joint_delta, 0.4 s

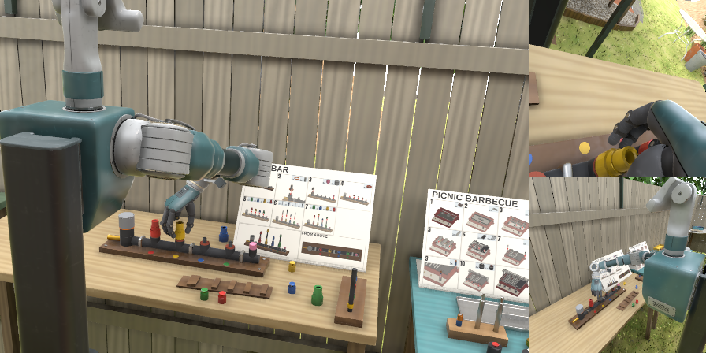R joints 71 21 -89 62 114 -83 -104, 524 -15 87, 0 1 -100, -76 65 1, 36, tips 15 21 124, 24 72 125, 6 72 126, -10 40 66, -21 39 60. Torso joints 820. Base. Camera -869 -568 745, 93 20 -30, 22 -97 5

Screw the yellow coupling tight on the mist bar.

R533392442390454335213499t500500500i500499500m500500500r500500500l500500500 T499 B500500500
